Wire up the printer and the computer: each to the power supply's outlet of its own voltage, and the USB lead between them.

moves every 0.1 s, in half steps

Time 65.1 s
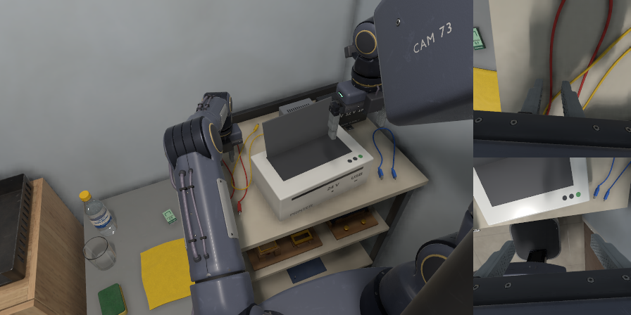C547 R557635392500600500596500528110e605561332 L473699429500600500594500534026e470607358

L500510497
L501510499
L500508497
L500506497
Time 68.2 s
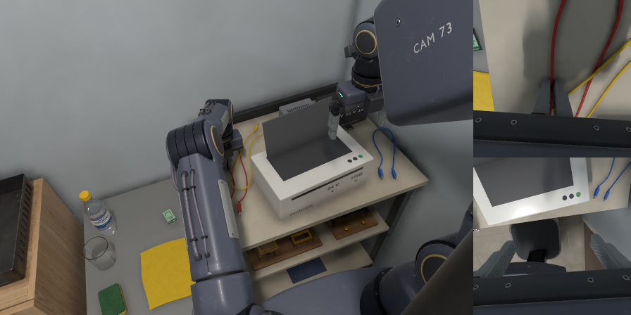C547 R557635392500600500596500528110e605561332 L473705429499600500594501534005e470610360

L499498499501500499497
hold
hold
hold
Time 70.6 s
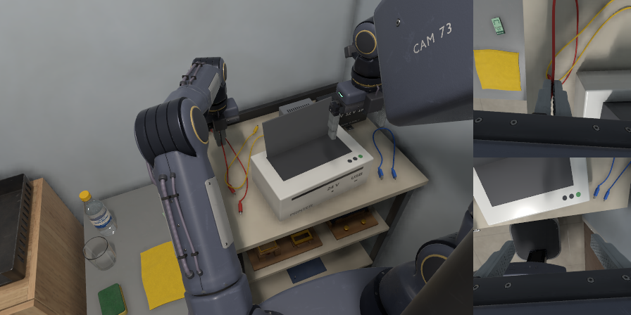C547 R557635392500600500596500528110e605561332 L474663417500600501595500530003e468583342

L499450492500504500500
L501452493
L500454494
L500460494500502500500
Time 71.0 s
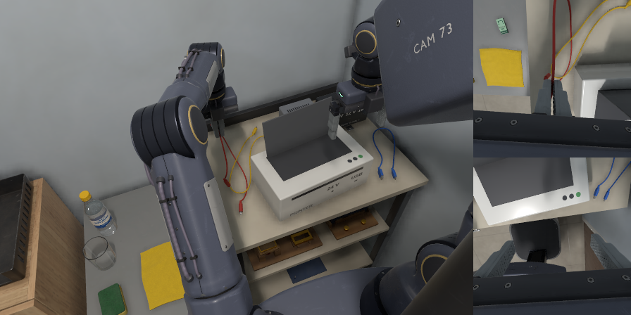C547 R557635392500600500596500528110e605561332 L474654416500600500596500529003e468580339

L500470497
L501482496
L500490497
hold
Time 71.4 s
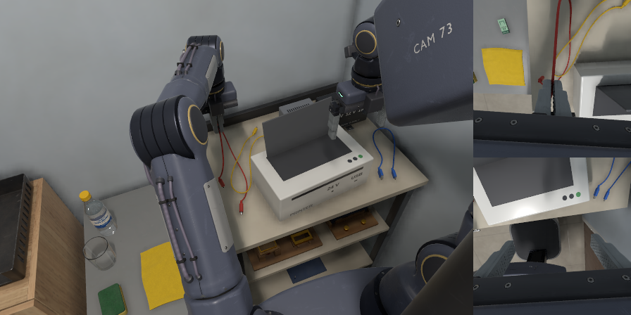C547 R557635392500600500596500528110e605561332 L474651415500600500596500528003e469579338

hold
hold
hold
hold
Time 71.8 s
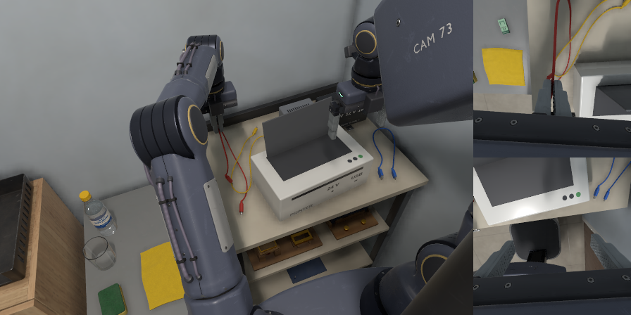C547 R557635392500600500596500528110e605561332 L474651415500600500596500528003e469579338

hold
hold
hold
hold
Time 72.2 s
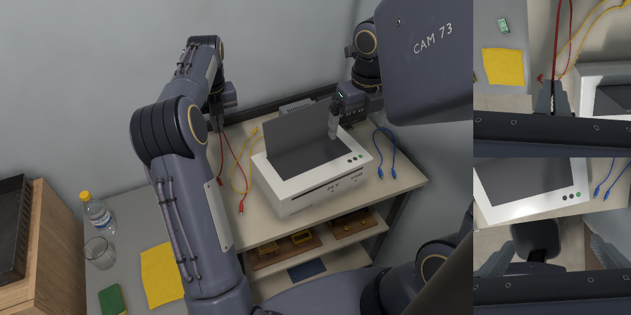C547 R557635392500600500596500528110e605561332 L474651415500600500596500528003e469579338

hold
hold
hold
hold
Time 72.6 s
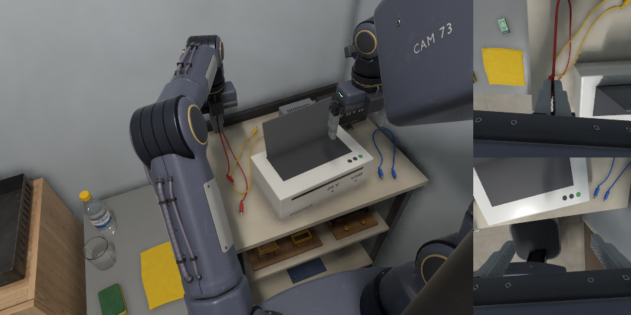C547 R557635392500600500596500528110e605561332 L474651415500600500596500528003e469579338

hold
hold
hold
hold
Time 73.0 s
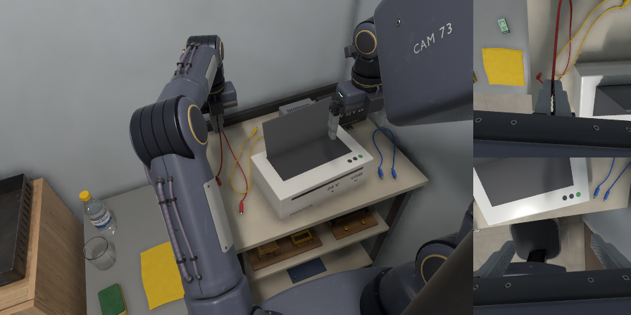C547 R557635392500600500596500528110e605561332 L474651415500600500596500528003e469579338

hold
hold
hold
hold
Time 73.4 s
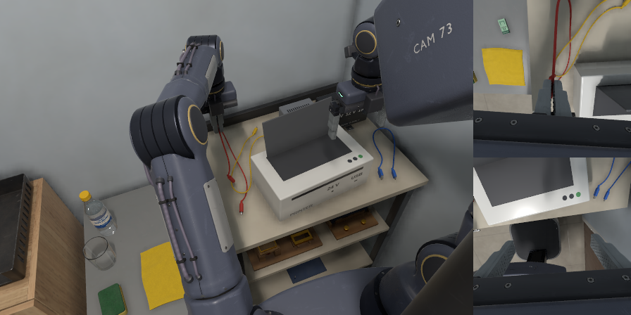C547 R557635392500600500596500528110e605561332 L474651415500600500596500528003e469579338

hold
hold
hold
hold
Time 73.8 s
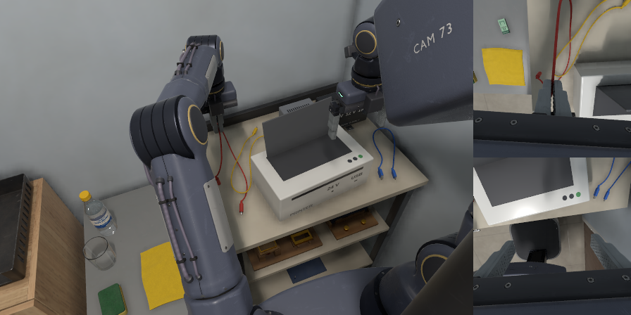C547 R557635392500600500596500528110e605561332 L474651415500600500596500528003e469579338

hold
hold
hold
hold
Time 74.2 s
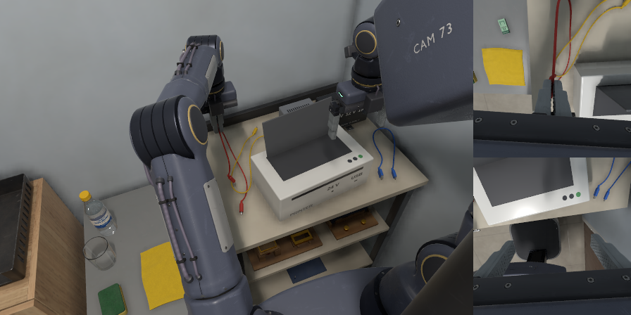C547 R557635392500600500596500528110e605561332 L474651415500600500596500528003e469579338

hold
hold
hold
hold
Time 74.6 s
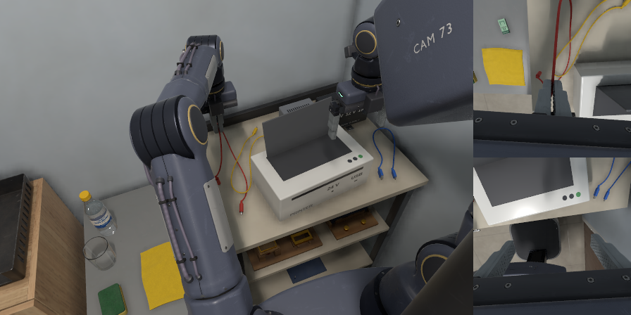C547 R557635392500600500596500528110e605561332 L474651415500600500596500528003e469579338

hold
hold
hold
hold
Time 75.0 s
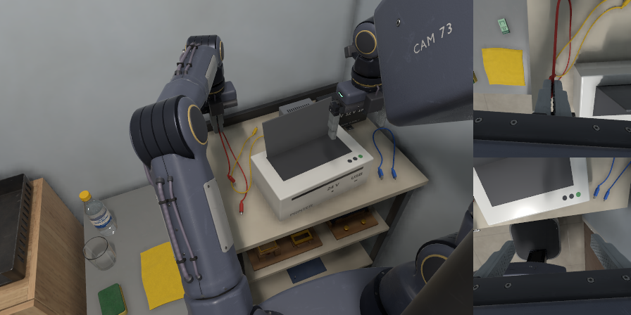C547 R557635392500600500596500528110e605561332 L474651415500600500596500528003e469579338

hold
hold
hold
hold
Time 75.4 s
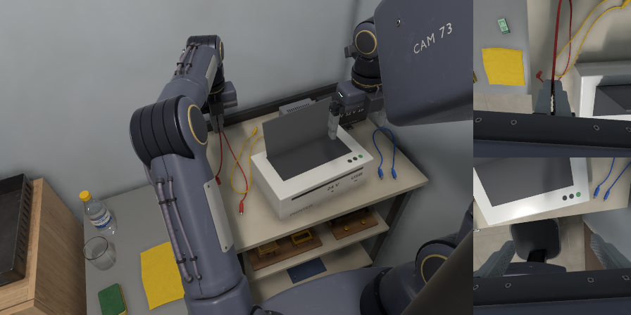C547 R557635392500600500596500528110e605561332 L474651415500600500596500528003e469579338

hold
hold
hold
hold
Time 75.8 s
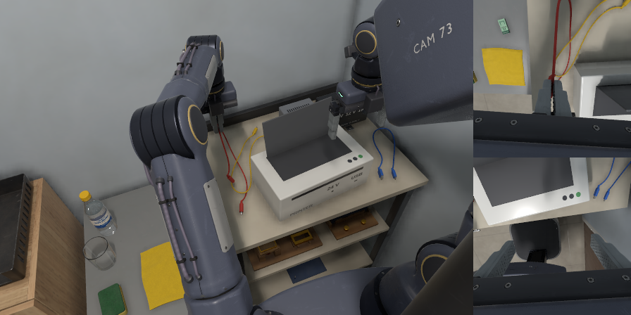C547 R557635392500600500596500528110e605561332 L474651415500600500596500528003e469579338

hold
hold
hold
hold
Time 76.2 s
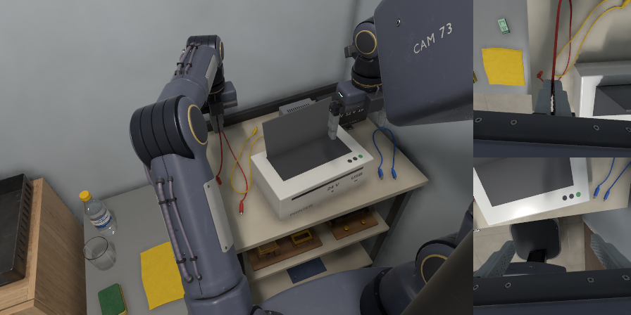C547 R557635392500600500596500528110e605561332 L474651415500600500596500528003e469579338

hold
hold
hold
hold
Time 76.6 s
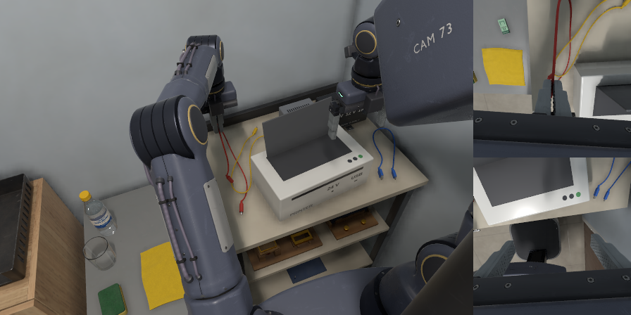C547 R557635392500600500596500528110e605561332 L474651415500600500596500528003e469579338

hold
hold
hold
hold
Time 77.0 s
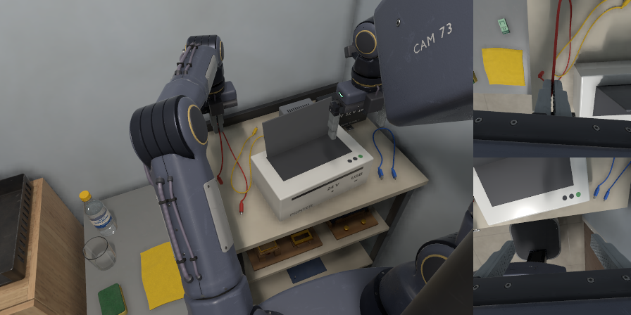C547 R557635392500600500596500528110e605561332 L474651415500600500596500528003e469579338

hold
hold
hold
hold
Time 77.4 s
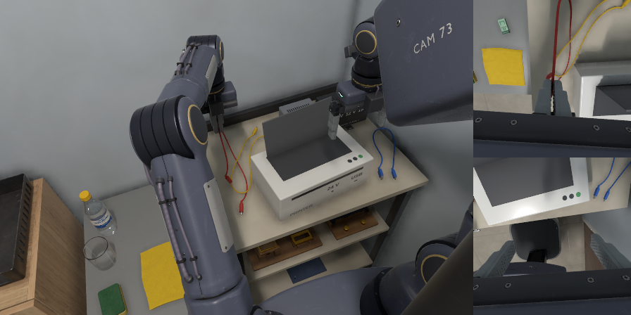C547 R557635392500600500596500528110e605561332 L474651415500600500596500528003e469579338

hold
hold
hold
hold
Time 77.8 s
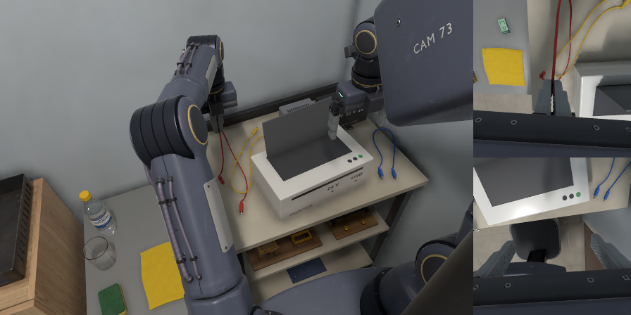C547 R557635392500600500596500528110e605561332 L474651415500600500596500528003e469579338

hold
hold
hold
hold
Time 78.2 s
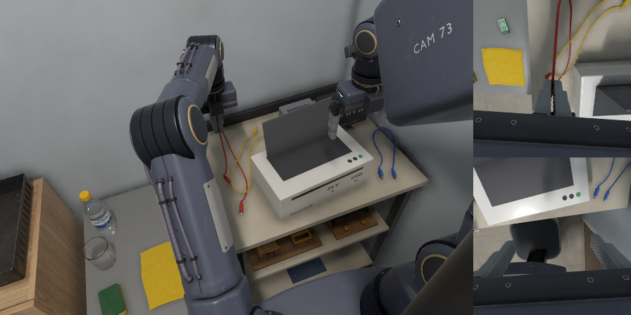C547 R557635392500600500596500528110e605561332 L474651415500600500596500528003e469579338

hold
hold
hold
hold
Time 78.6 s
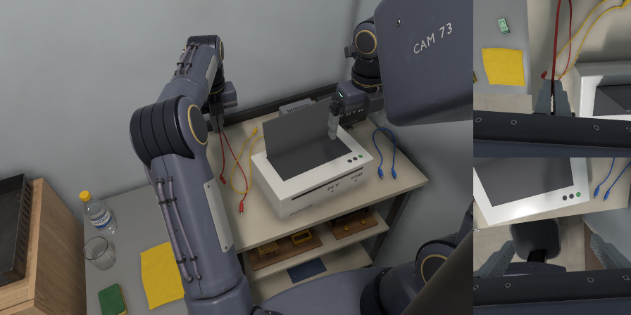C547 R557635392500600500596500528110e605561332 L474651415500600500596500528003e469579338

hold
hold
hold
hold
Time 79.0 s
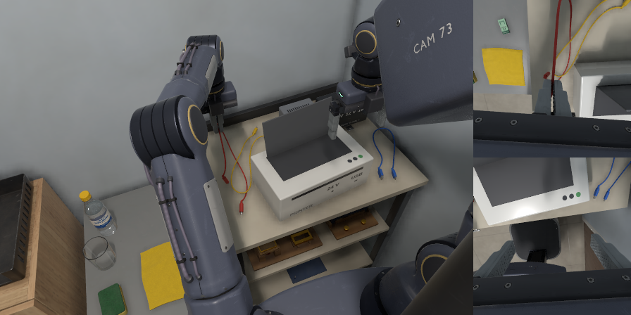C547 R557635392500600500596500528110e605561332 L474651415500600500596500528003e469579338

hold
hold
hold
hold
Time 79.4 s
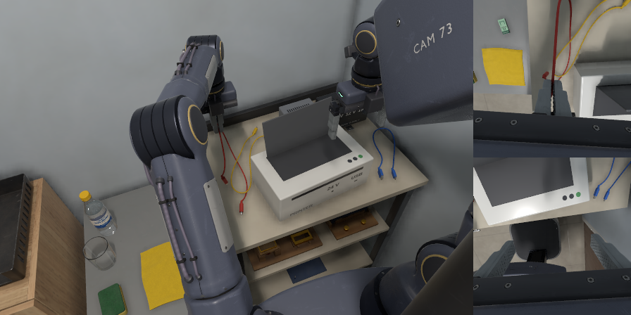C547 R557635392500600500596500528110e605561332 L474651415500600500596500528003e469579338

hold
hold
hold
hold
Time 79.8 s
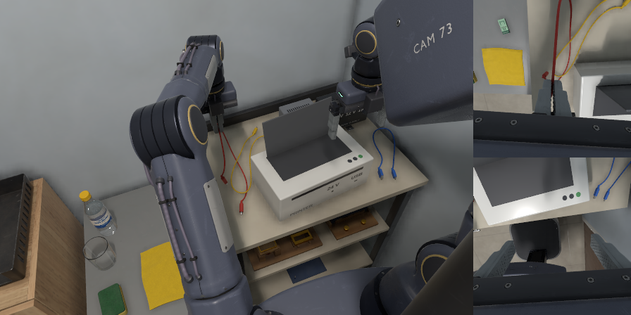C547 R557635392500600500596500528110e605561332 L474651415500600500596500528003e469579338

hold
hold
hold
hold
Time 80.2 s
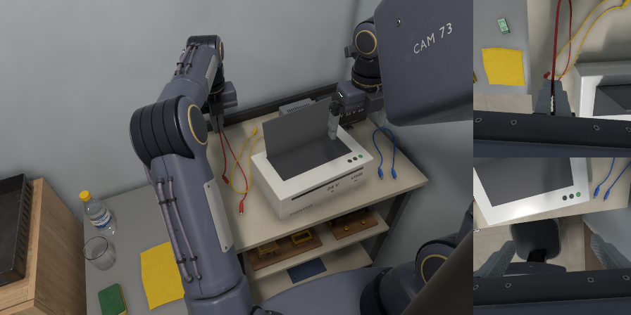C547 R557635392500600500596500528110e605561332 L474651415500600500596500528003e469579338

hold
hold
hold
hold
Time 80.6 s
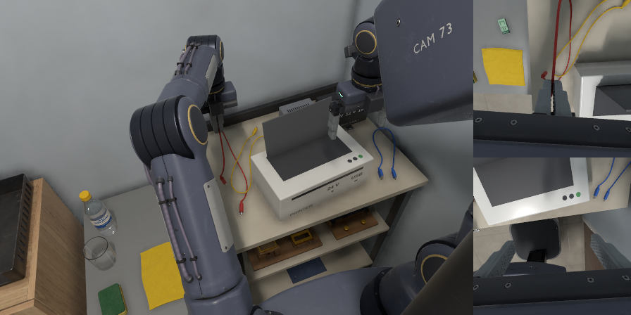C547 R557635392500600500596500528110e605561332 L474651415500600500596500528003e469579338

hold
hold
hold
hold
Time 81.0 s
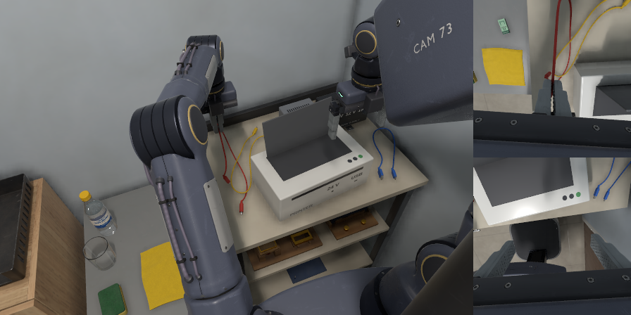C547 R557635392500600500596500528110e605561332 L474651415500600500596500528003e469579338

hold
hold
hold
hold
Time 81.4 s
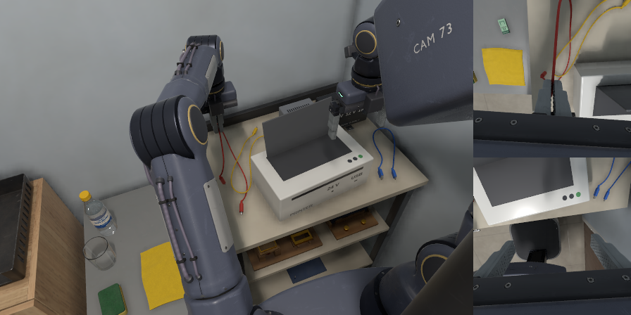C547 R557635392500600500596500528110e605561332 L474651415500600500596500528003e469579338

hold
hold
hold
hold
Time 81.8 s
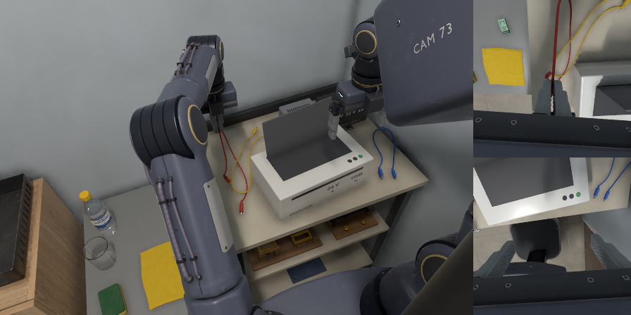C547 R557635392500600500596500528110e605561332 L474651415500600500596500528003e469579338

hold
hold
hold
hold
